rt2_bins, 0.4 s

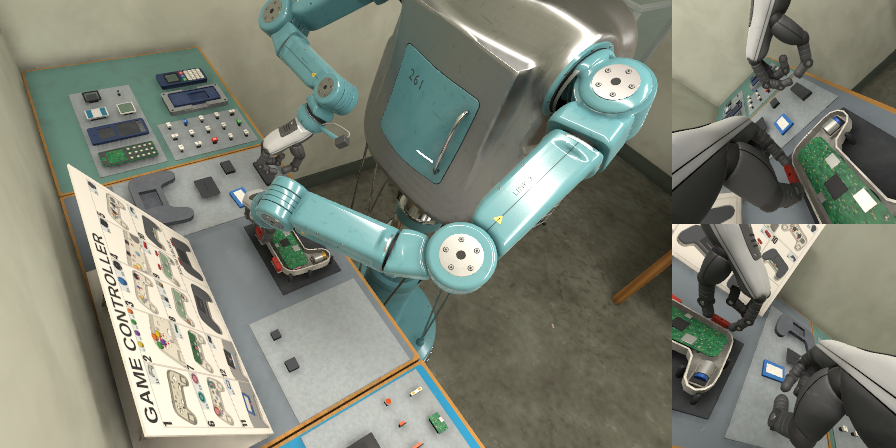R 330 -160 68, 0 0 -100, 95 -32 0, 0, tips 17 36 106, 18 58 108, 7 44 74. L 428 -47 43, 0 0 -100, 0 100 0, 14, tips 15 -27 124, 16 -68 125, 7 -45 67. Base. Camera 687 462 756, -44 -49 -76, -84 52 15

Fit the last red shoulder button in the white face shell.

0 128 128 128 128 128 128 255 128 128 128 128 128 128 128 128 128 128 128 125 128 128 128 255 129 127 128 128 128 128 128 128 128 128 128 128
